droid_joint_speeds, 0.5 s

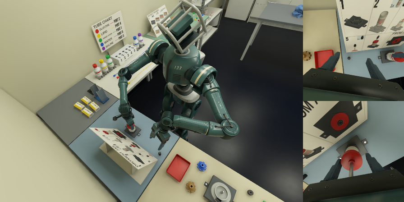R joints 75 11 -88 70 -105 85 67, 517 -25 96, 1 -2 -100, -13 -99 2, 72. L joints 73 62 -71 118 -115 80 49, 486 259 222, 43 -3 -90, -10 -100 -1, 80. Torso joints 492. Base. Camera 664 555 1060, -33 -53 -78, -78 62 -8

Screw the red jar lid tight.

[0.07, 0.01, -0.11, 0.01, 0.09, -0.10, -1.95, 0.34, 0.00, 0.00, 0.00, 0.00, 0.00, 0.00, 0.00, 0.27, 0.000, 0.000, 0.000, 0.000]
